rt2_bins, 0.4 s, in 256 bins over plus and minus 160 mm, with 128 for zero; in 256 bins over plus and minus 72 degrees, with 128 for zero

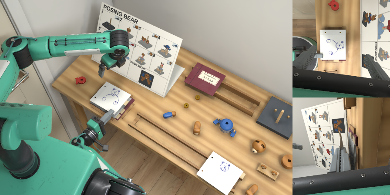R 530 54 35, 96 -27 -1, -3 -7 -100, 1. L 641 75 230, 6 29 -95, 92 -39 -6, 110. Base. Camera -145 -461 1522, 46 23 -86, 38 -92 -4

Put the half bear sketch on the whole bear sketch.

0 128 128 118 128 128 128 252 128 128 128 128 128 128 0 128 128 128
